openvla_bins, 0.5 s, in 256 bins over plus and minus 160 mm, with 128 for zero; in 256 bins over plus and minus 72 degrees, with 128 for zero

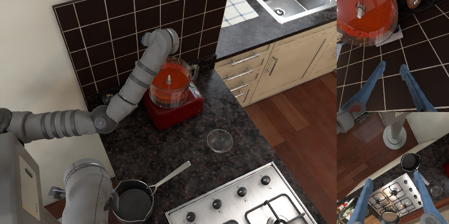R -162 277 797, -2 55 83, -3 -83 55, 124. L -67 -284 1227, -21 -23 95, -95 -17 -25, 46. Camera 1248, 3 -55 -83

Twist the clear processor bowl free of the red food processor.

128 128 128 128 128 128 255 128 128 128 138 119 186 94
